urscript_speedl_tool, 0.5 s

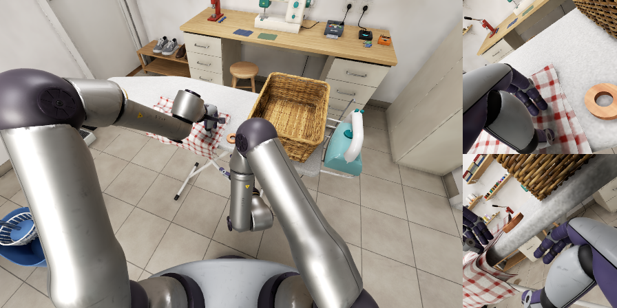R -12 625 427, -77 22 59, 61 0 79, 54, tips 17 16 137, 26 87 138, 6 87 137, -15 87 134. L -78 539 534, 1 100 4, -17 5 -98, 30, tips 16 -28 137, 25 -74 138, 6 -75 138, -14 -75 134. Camera 1436, 0 79 61, 100 0 0

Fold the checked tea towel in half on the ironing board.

speedl(in_tool([0.000, 0.000, 0.000, 0.00, 0.00, 0.00]), a=5) # right
rq_move(125) # right
set_thumb([0.000, 0.000, 0.000]) # right
set_index([0.000, 0.000, 0.000]) # right
set_middle([0.000, 0.000, 0.000]) # right
set_ring([0.000, 0.000, 0.000]) # right
speedl(in_tool([0.020, -0.040, 0.004, -0.01, -0.01, 0.01]), a=5) # left
rq_move(199) # left
set_thumb([0.000, 0.000, 0.000]) # left
set_index([0.000, 0.000, 0.000]) # left
set_middle([0.000, 0.000, 0.000]) # left
set_ring([0.000, 0.000, 0.000]) # left
